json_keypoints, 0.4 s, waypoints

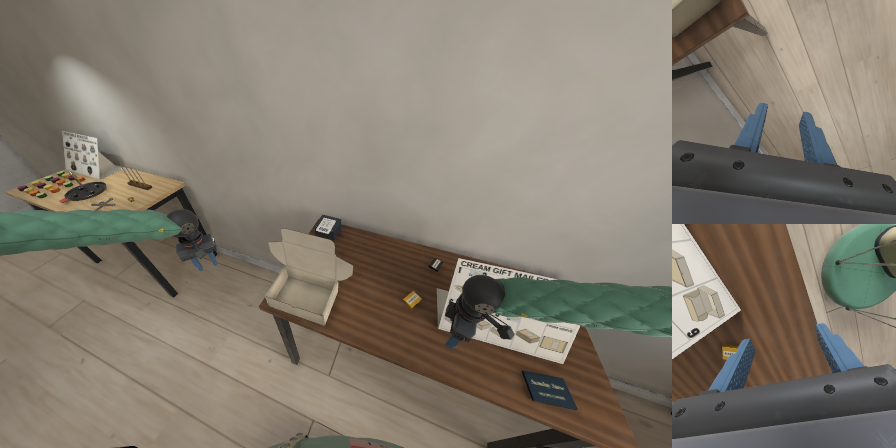R 432 -349 222, 0 0 -100, -86 51 0, 74. L 673 483 233, 0 0 -100, -49 87 0, 39. Base. Head 0 41. Camera 145 0 907, 75 0 -66, 0 -100 0
{"right": {"points": [431.6, -349.1, 341.9, 472.4, -372.6, 221.9, 391.2, -325.0, 221.9]}, "left": {"points": [672.9, 483.3, 352.8, 658.1, 508.8, 232.8, 687.1, 457.2, 232.8]}, "base": [0.0, 0.0, 0.000], "head": [0.000, 0.721]}

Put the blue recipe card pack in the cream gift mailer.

{"right": {"points": [432.2, -348.6, 341.9, 472.9, -372.0, 221.9, 391.7, -324.4, 222.0]}, "left": {"points": [682.4, 498.6, 352.3, 669.0, 524.2, 232.1, 696.9, 472.0, 232.4]}, "base": [2.9, -29.4, 0.025]}
